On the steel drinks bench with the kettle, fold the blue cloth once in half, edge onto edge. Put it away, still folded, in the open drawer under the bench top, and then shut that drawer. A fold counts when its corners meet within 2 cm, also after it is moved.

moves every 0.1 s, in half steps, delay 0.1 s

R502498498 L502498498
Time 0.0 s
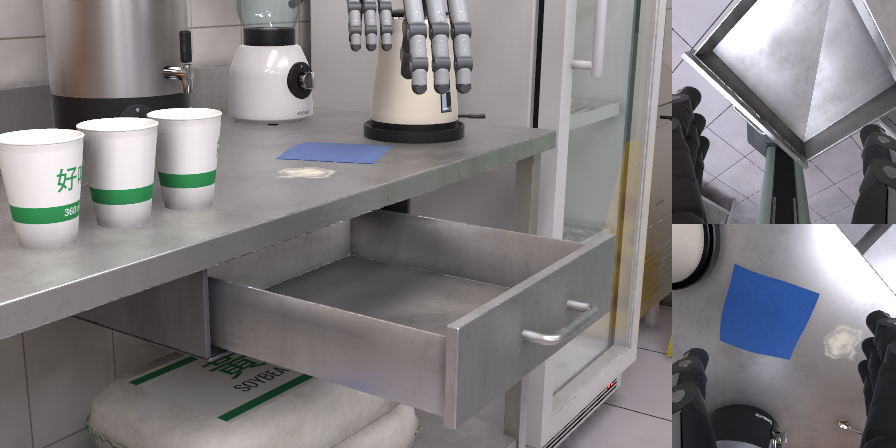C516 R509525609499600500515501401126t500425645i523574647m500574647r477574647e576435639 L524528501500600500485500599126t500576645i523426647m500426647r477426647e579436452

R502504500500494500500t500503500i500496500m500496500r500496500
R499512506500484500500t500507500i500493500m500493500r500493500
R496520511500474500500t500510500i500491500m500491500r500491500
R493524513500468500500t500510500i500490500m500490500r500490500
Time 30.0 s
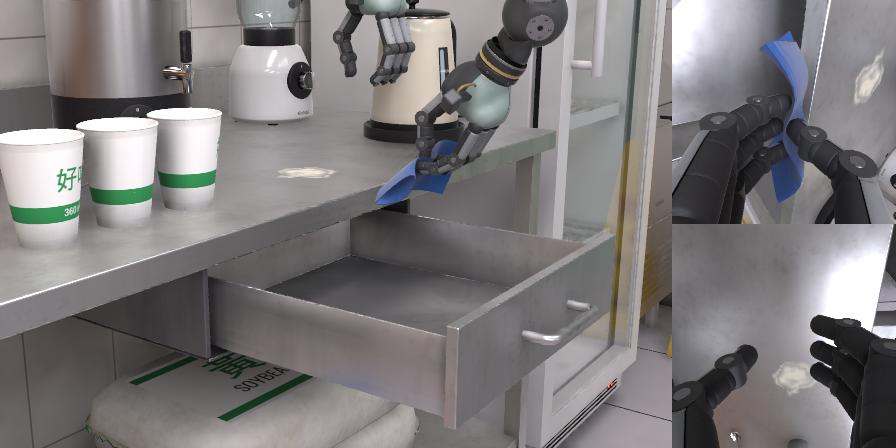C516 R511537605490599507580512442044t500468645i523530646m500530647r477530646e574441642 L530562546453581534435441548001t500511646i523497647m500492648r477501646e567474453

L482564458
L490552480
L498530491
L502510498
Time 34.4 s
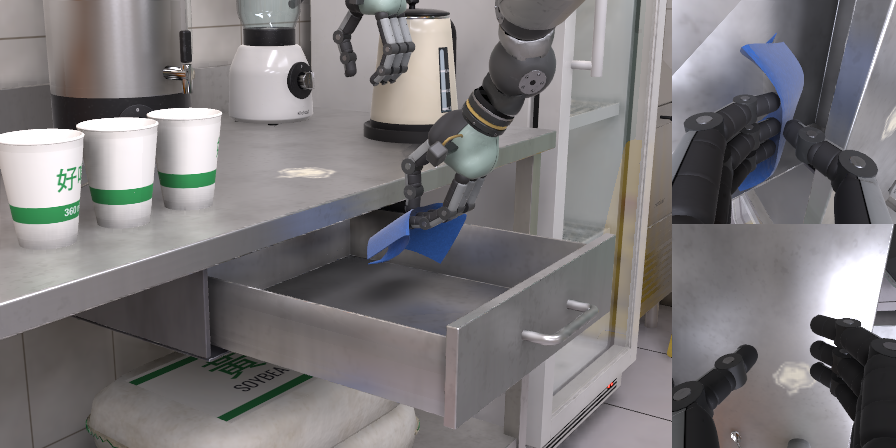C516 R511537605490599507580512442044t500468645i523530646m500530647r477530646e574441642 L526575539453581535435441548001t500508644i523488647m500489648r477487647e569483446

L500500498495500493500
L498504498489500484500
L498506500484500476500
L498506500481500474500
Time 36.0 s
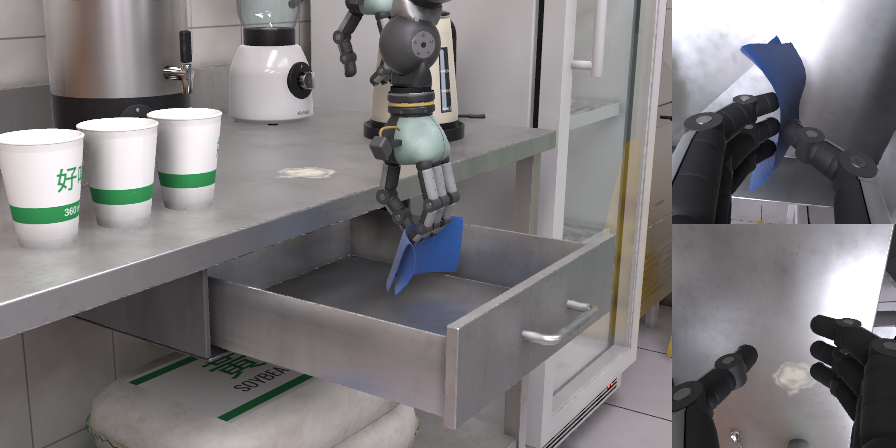C516 R511537605490599507580512442044t500468645i523530646m500530647r477530646e574441642 L525581538503600498419504558001t500508643i523488647m500489648r477487647e565480486

hold
hold
L502498498
L503506496504502503500
L505522493507502507500
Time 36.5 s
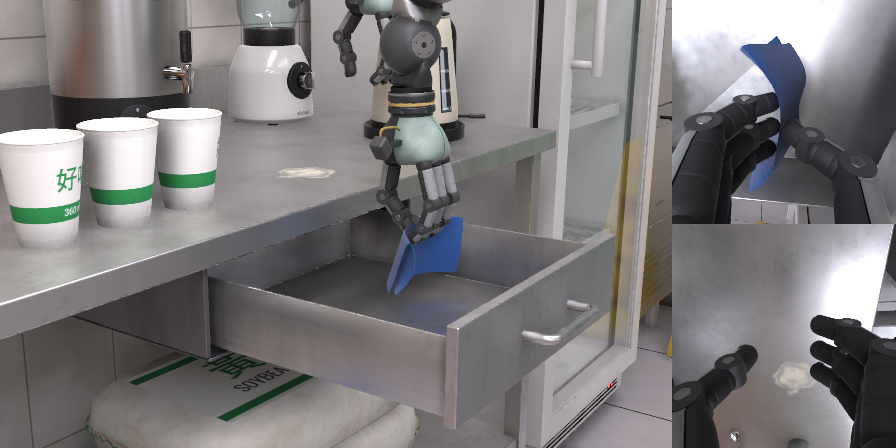C516 R511537605490599507580512442044t500468645i523530646m500530647r477530646e574441642 L524581538503600498419504559001t500508643i523488647m500489648r477487647e565480486

L513534488509500514500
L518534483513500519500
L522528480516500524500
L527524477519500526500
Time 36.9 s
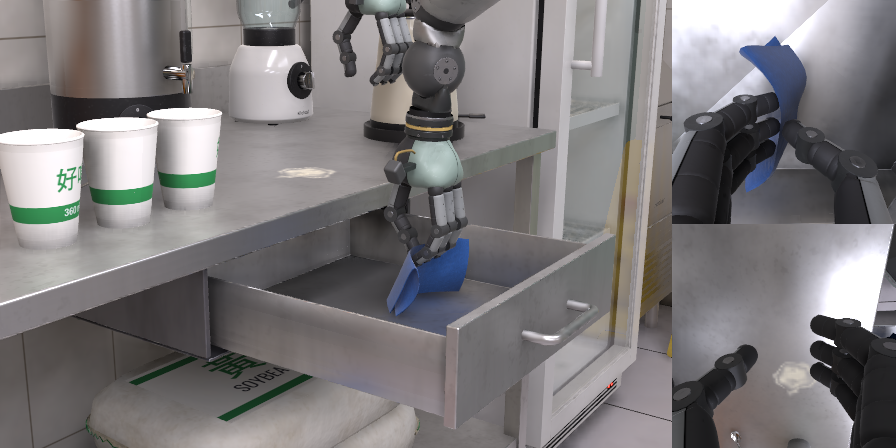C516 R511537605490599507580512442044t500468645i523530646m500530647r477530646e574441642 L527589535489599507420487559001t500508643i523488647m500489648r477487647e565484470

L529524475519500526500e512516411
R502498498 L529526475519500526500e516520420
L527526477520500524500
L527528477518500524500
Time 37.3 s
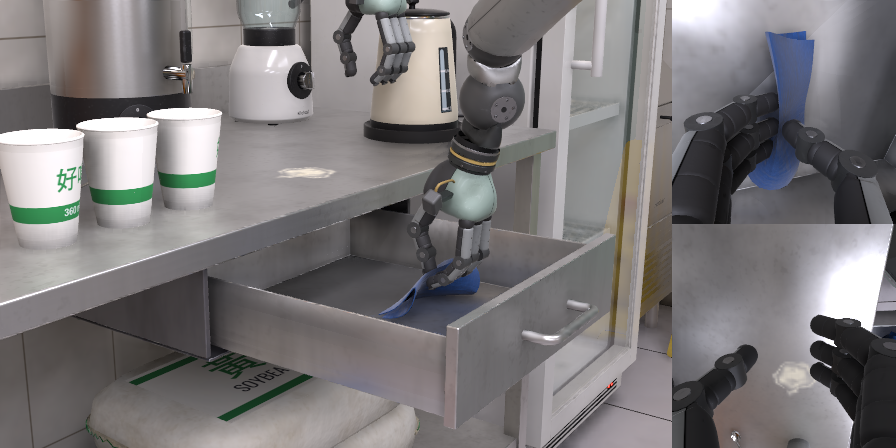C516 R511537605490599507580512442044t500468645i523530646m500530647r477530646e574441642 L532594531473594520424467556001t500508643i523488647m500489648r477487647e567487456

L527530479514500521500
L522526482513500517500
L515518487508500512500
L510508492503500505500
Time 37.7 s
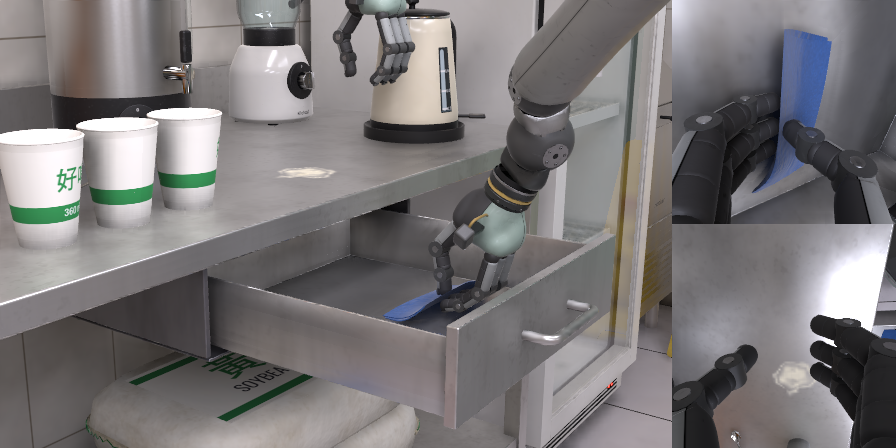C516 R511537605490599507580512442044t500468645i523530646m500530647r477530646e574441642 L536600526460587529430451551001t500508644i523488647m500489648r477487647e571494443

hold
hold
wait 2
L502496498t500508502i500499500m500497499
L503494496t500514501i500496499m500493498r500496499
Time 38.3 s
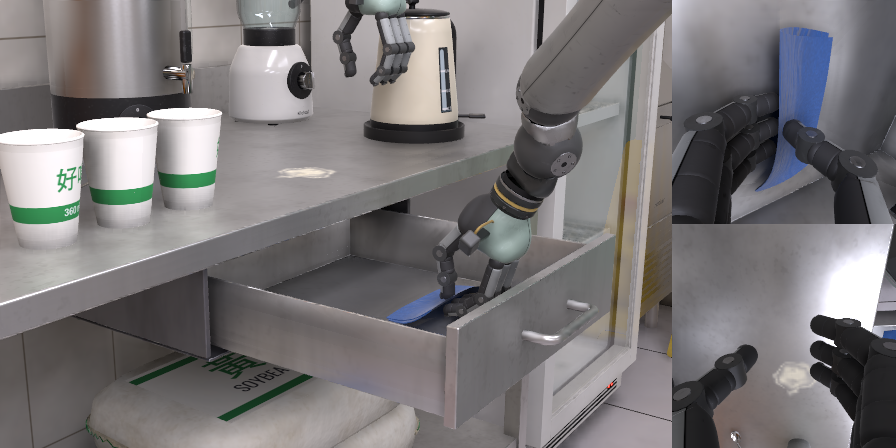C516 R511537605490599507580512442044t500468645i523530646m500530647r477530646e574441642 L537600526459586530430450551001t500508644i523488647m500489648r477487647e572495441

L503494496t500519501i500492499m500488498r500493499
L505494497i500490500m500488500r500490500
L507492495t500510500i500490500m500490500r500490500
L511490494t500505500m500494501
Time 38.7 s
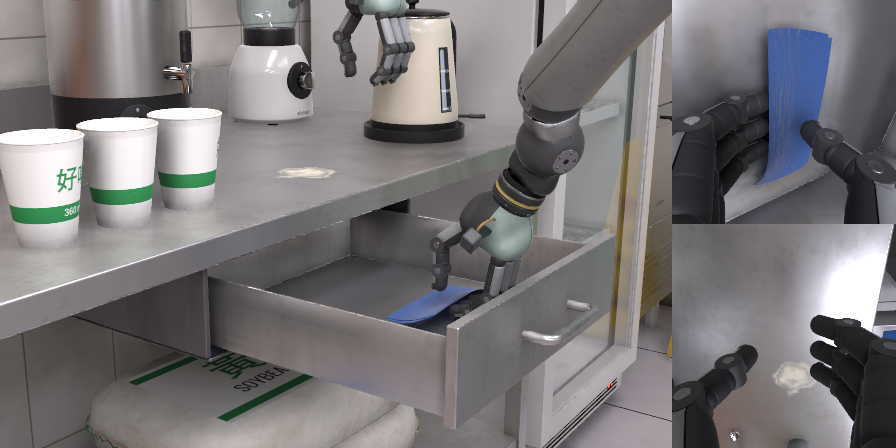C516 R511537605490599507580512442044t500468645i523530646m500530647r477530646e574441642 L537599525459586530430450551031t500526645i523478647m500477646r477478647e573494440

L514490491t500502500i500496500
L517486487
L522476484
L526460483
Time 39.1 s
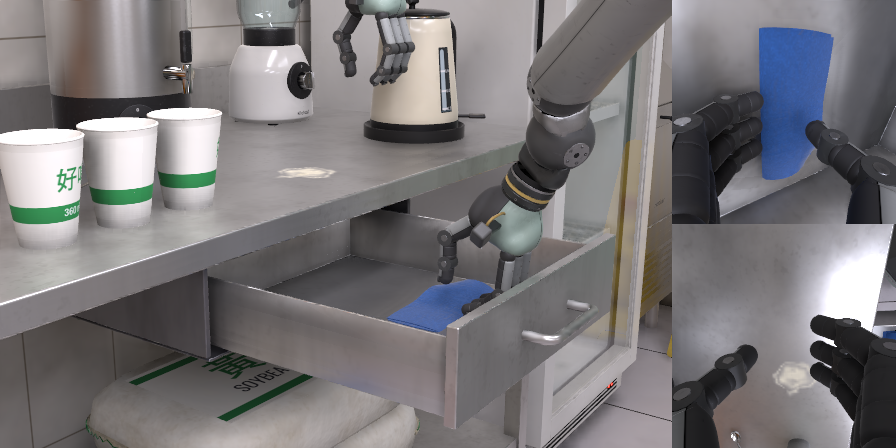C516 R511537605490599507580512442044t500468645i523530646m500530647r477530646e574441642 L540597524460586530430450551036t500528645i523474647m500474647r477474646e573493438

L524438484
L520420483e507444475
L520412471e513432466
L523416454
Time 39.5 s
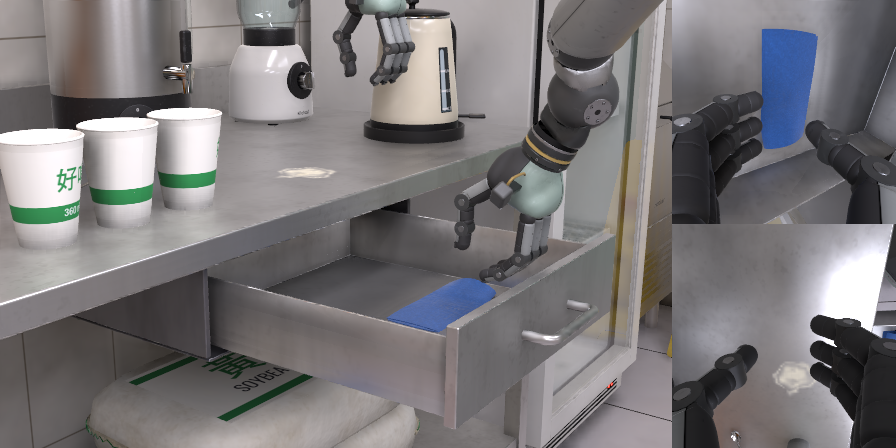C516 R511537605490599507580512442044t500468645i523530646m500530647r477530646e574441642 L545583520459586530430450551036t500528645i523474647m500474647r477474646e575484432

L526438430507500507500
L528466410511500514500
L528484398513500517500
L529492396511500516500
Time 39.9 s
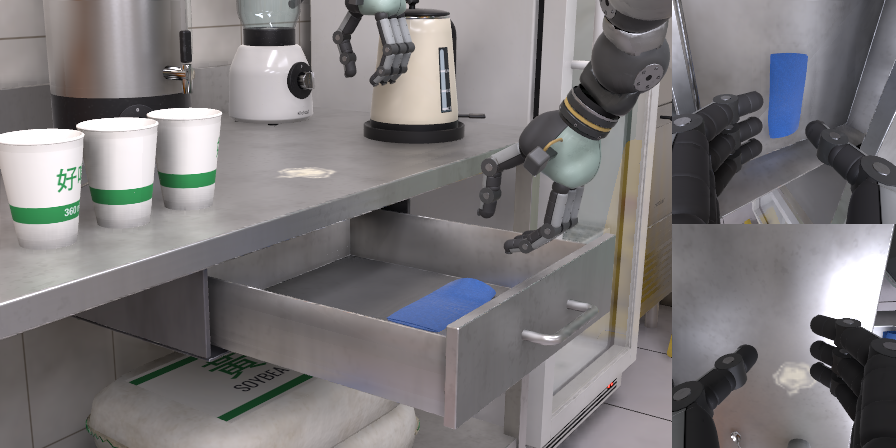C516 R511537605490599507580512442044t500468645i523530646m500530647r477530646e574441642 L550571504454582534434442548036t500528645i523474647m500474647r477474646e588477414

L529494396511500516500
L526492399511500516500e673530420
L527494397511500516500e678532444
L525498395511500516500
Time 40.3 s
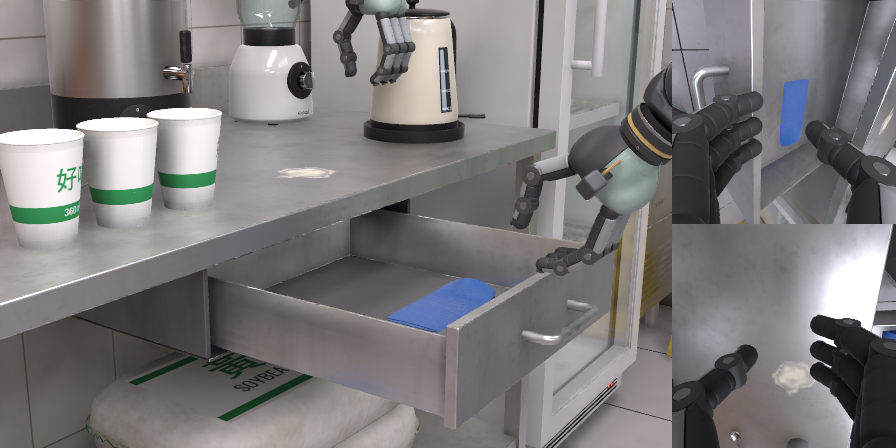C516 R511537604490599507580512442044t500468645i523530646m500530647r477530646e574441642 L555569482445573541441431543036t500528645i523474647m500474647r477474646e623483392

L521512396511500516500
L511532402511500516500
L497558424508500512500
L484580446506500509500
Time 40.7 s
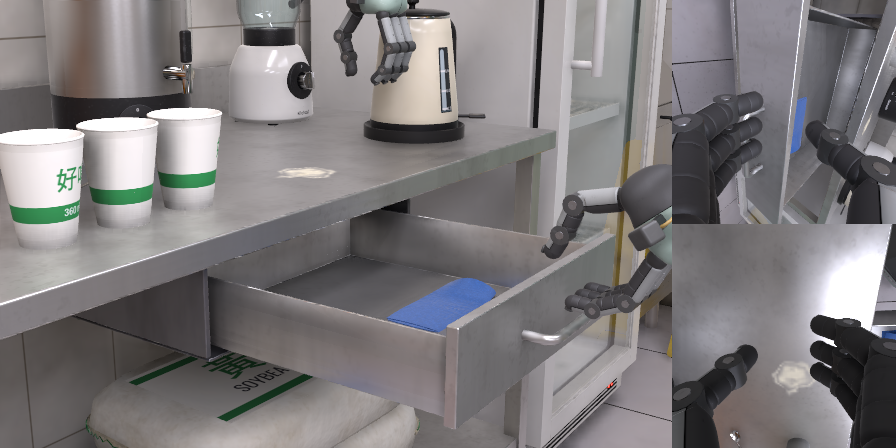C516 R511537604490599507580512442044t500468645i523530646m500530647r477530646e574441642 L557574460437562546450422537036t500528645i523474647m500474647r477474646e651486387

L476584469505500507500
L473576482503500505500
L471554500
L471532513
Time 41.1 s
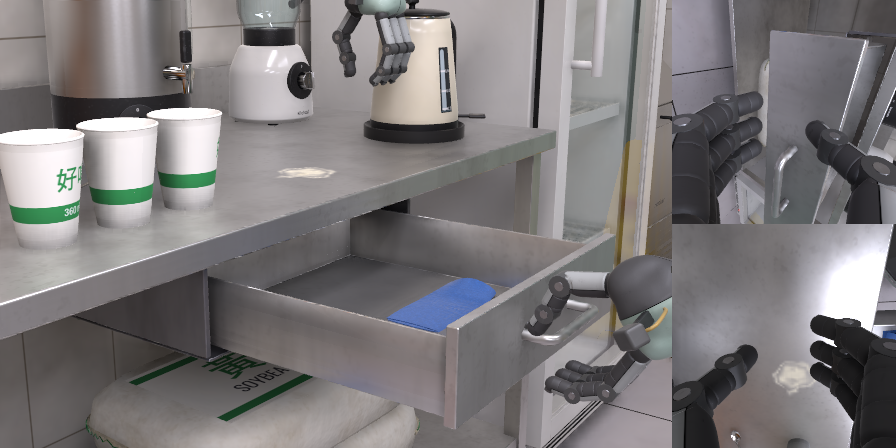C516 R510537604490599507580512442044t500468645i523530646m500530647r477530646e574441642 L551591454435558549454418534036t500528645i523474647m500474647r477474646e642492388

L481512513
L495502505
hold
hold
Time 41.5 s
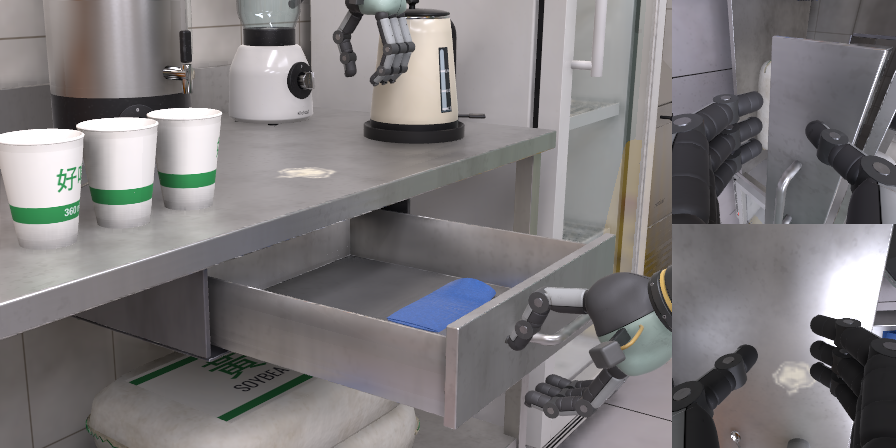C516 R511537604490599507580512442044t500468645i523530646m500530647r477530646e574441642 L548594456434558549454418534036t500528645i523474647m500474647r477474646e636495389

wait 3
L500500502
hold
L502498500
hold
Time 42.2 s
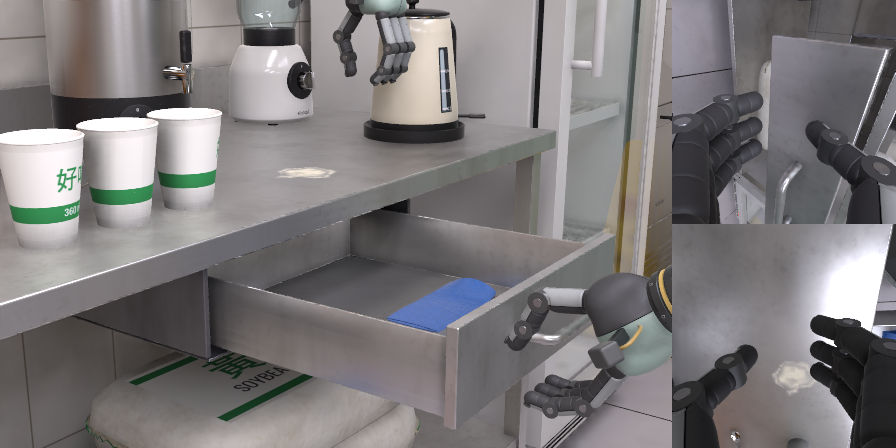C516 R511537604490599507580512442044t500468645i523530646m500530647r477530646e574441642 L548594456434558549454418534036t500528645i523474647m500474647r477474646e635495390

L500498502
L492498511500500502500
L484496517500498502500
L480496520
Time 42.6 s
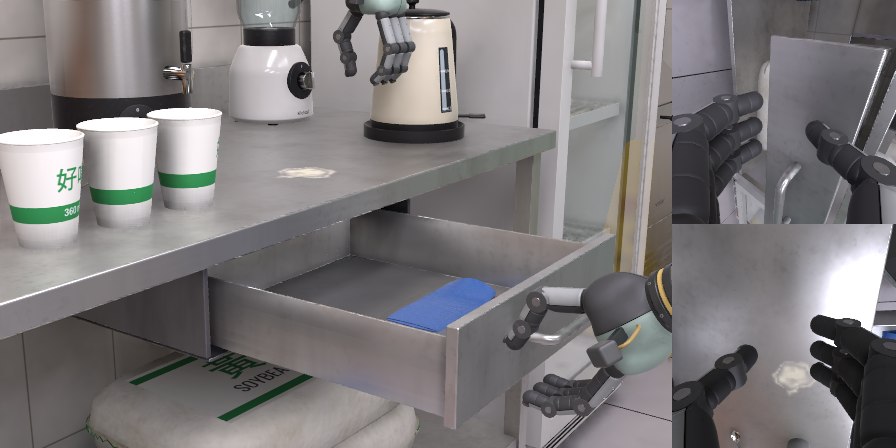C516 R511537604490599507580512442044t500468645i523530646m500530647r477530646e574441642 L547594457434557549454418534036t500528645i523474647m500474647r477474646e634495390

L476498520
L473498521
L464498526
L453500533t500506502
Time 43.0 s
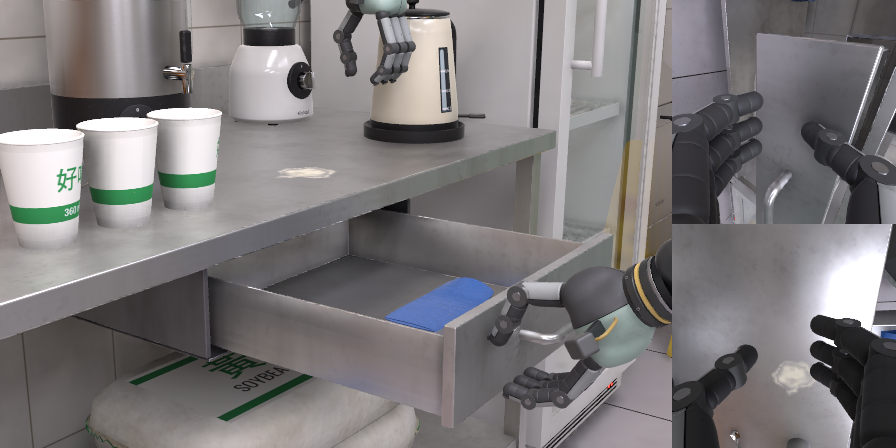C516 R511537604490599507580513442044t500468645i523530646m500530647r477530646e574441642 L543593461433557548454418534032t500523643i523474647m500474647r477474646e630497391

L443500542
L431498550500500500500t500508503
L421498558t500509503
L412498564t500510503
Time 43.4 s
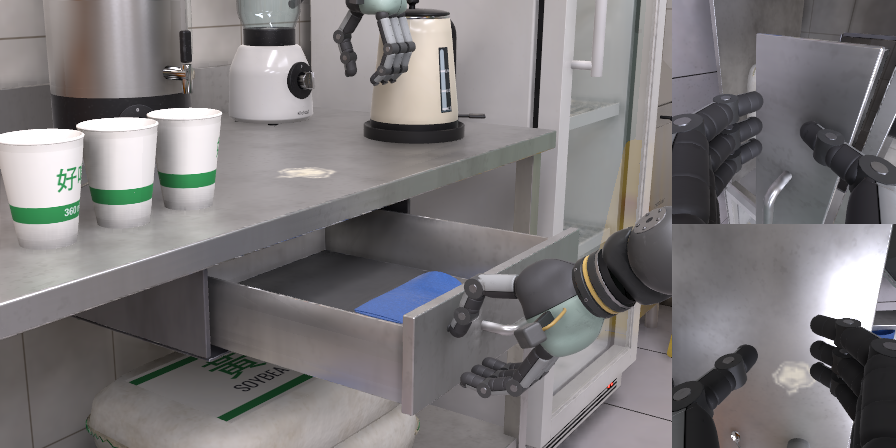C516 R511537604490599507580512442044t500468645i523530646m500530647r477530646e574441642 L532594468434557548454418534031t500523643i523474647m500474647r477474646e620500395

L409496566t500511503
L409496566t500511503
L407496567t500511503
L405494567
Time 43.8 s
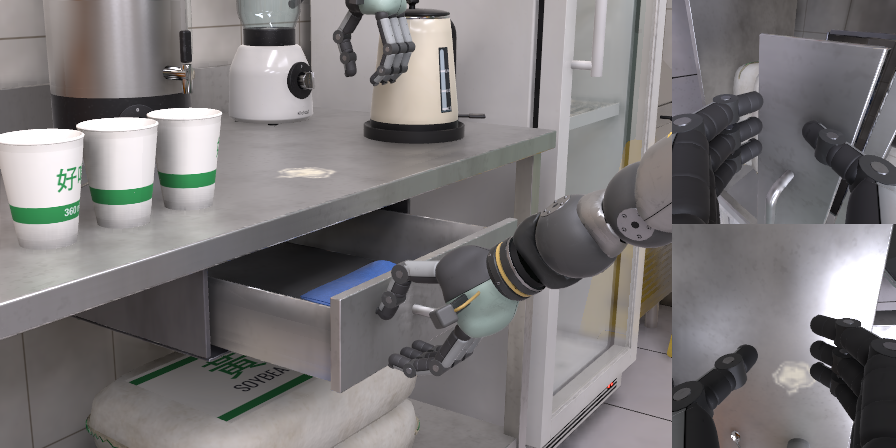C516 R511537604490599507580512442044t500468645i523530646m500530647r477530646e574441642 L512594483434557548454418534034t500525645i523474647m500474647r477474646e601506408

L409494566t500511502
L417494561
L424494554t500511502
L436492546
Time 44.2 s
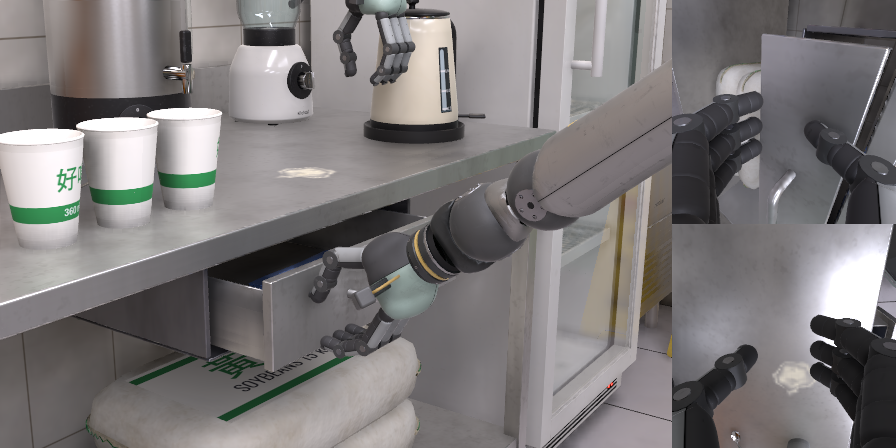C516 R511537604490599507580512442044t500468645i523530646m500530647r477530646e574441642 L496594495434557548454418534035t500527645i523474647m500474647r477474646e591508418

L447492539
L462492529
L472492519t500511501
L484494511
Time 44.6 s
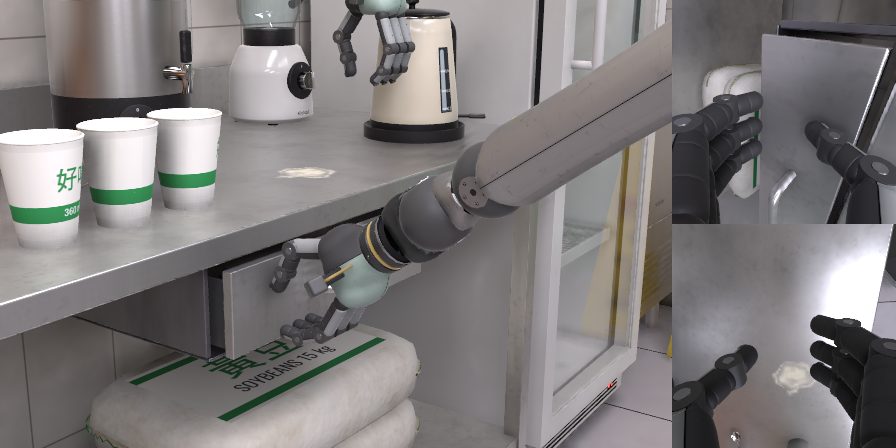C516 R511537604490599507580512442044t500468645i523530646m500530647r477530646e574441642 L486594502434557548454418534035t500527645i523474647m500474647r477474646e584510428

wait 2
L495492503
hold
L493492505t500511502
L493492507
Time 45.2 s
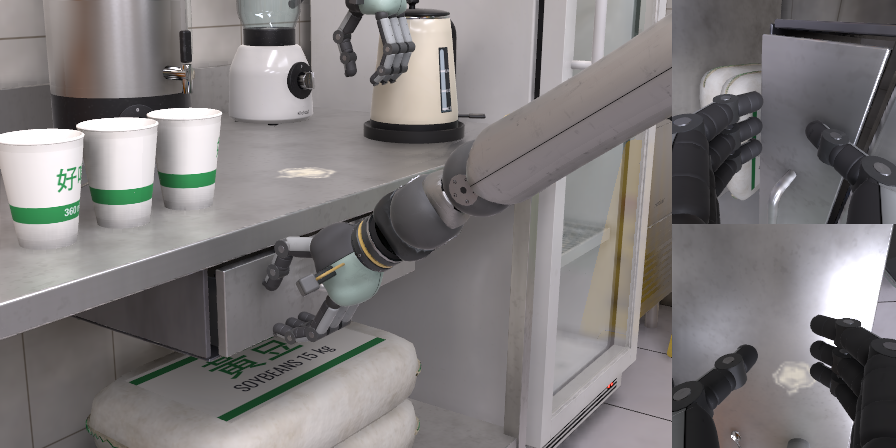C516 R511537604490599507580512442044t500468645i523530646m500530647r477530646e574441642 L484594503434558548454418534036t500528645i523474647m500474647r477474646e583510429

L491492506
L490494508
L488494508
L502498500
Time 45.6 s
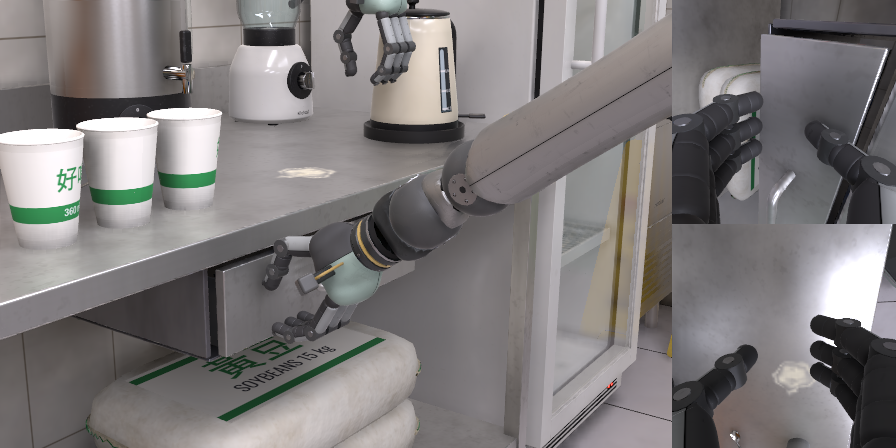C516 R511537604490599507580512442044t500468645i523530646m500530647r477530646e574441642 L484594504434557548454418534035t500527644i523474647m500474647r477474646e583511430

L502496498t500512502
hold
Lt500508501
L497494504
Lt500507501
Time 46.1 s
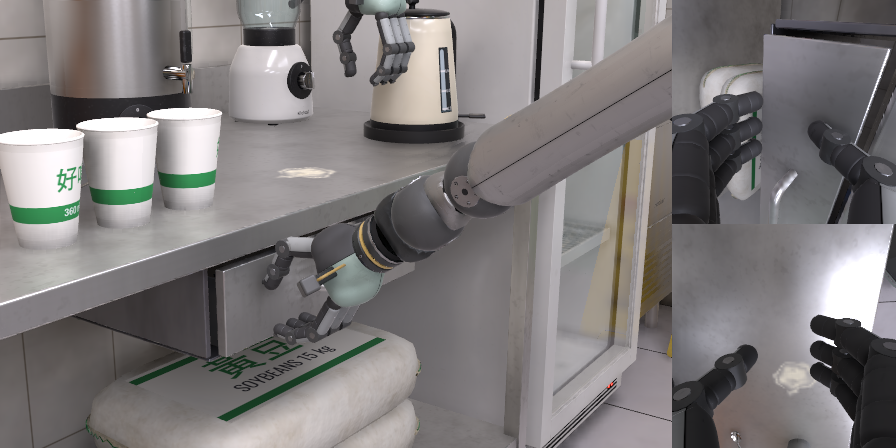C516 R511537605490599507580512442044t500468645i523530646m500530647r477530646e574441642 L484594503434557548454418534038t500530645i523474647m500474647r477474646e584511429

L500492502
L509492494t500506501
L522492484
L538494471t500501501
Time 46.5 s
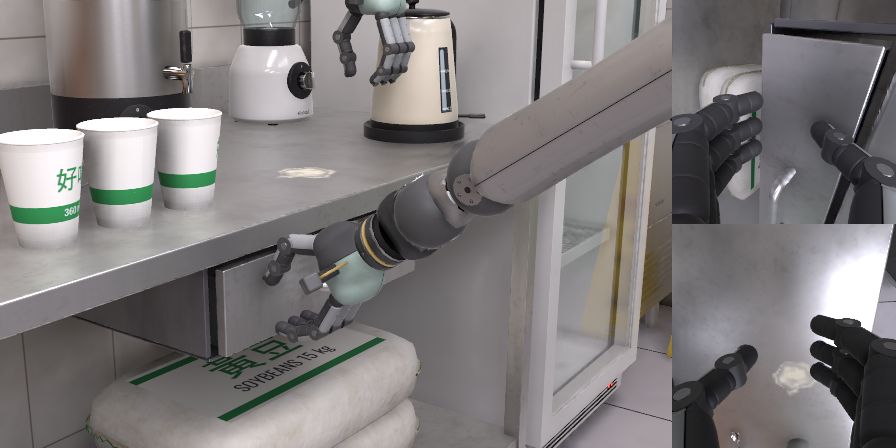C516 R511537605490599507580512442044t500468645i523530646m500530647r477530646e574441642 L485593503434557548454418534042t500533646i523474647m500474647r477474646e584510428

L552492463t500495499
L557486458t500494499
L555480460t500495499
L545476468
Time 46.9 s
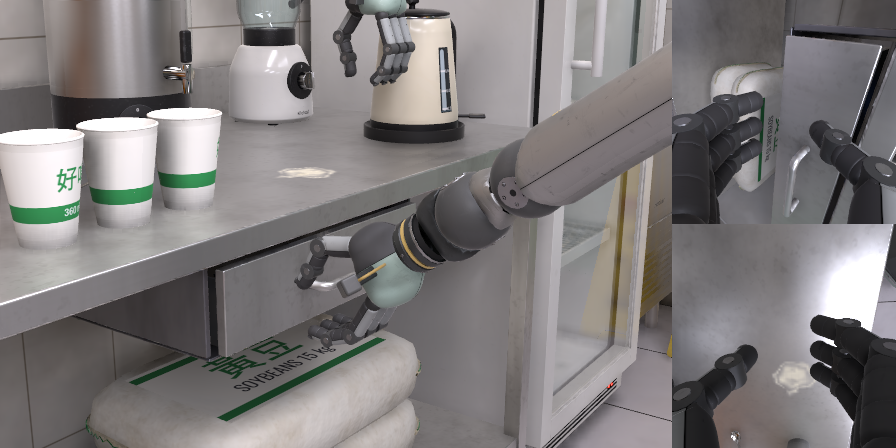C516 R511537604490599507580512442044t500468645i523530646m500530647r477530646e574441642 L496591495434557548454418534039t500530645i523474647m500474647r477474646e591508418

L535476476t500498500
L521486488
hold
hold
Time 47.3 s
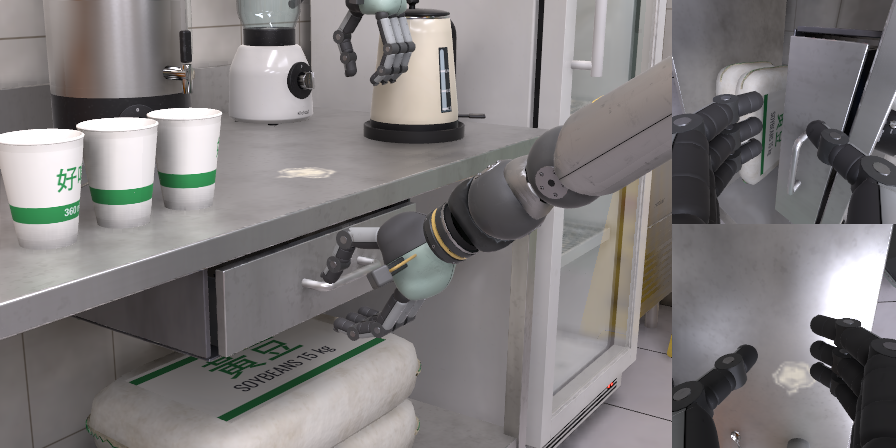C516 R511537604490599507580512442044t500468645i523530646m500530647r477530646e574441642 L502588490433557548454418534036t500528645i523474647m500474647r477474646e597504411

hold
hold
hold
hold
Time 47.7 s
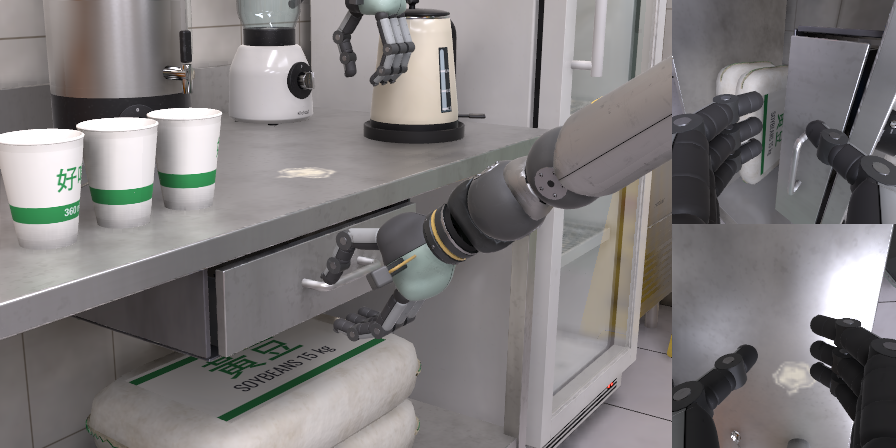C516 R511537604490599507580512442044t500468645i523530646m500530647r477530646e574441642 L502588490434557548454418534036t500528645i523474647m500474647r477474646e597504411

hold
hold
hold
hold
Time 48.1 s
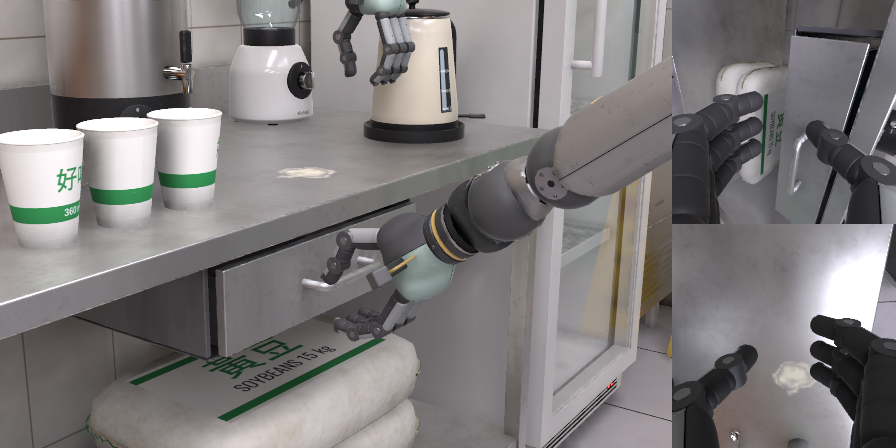C516 R511537604490599507580512442044t500468645i523530646m500530647r477530646e574441642 L502588490434557548454418534036t500528645i523474647m500474647r477474646e597504411

done
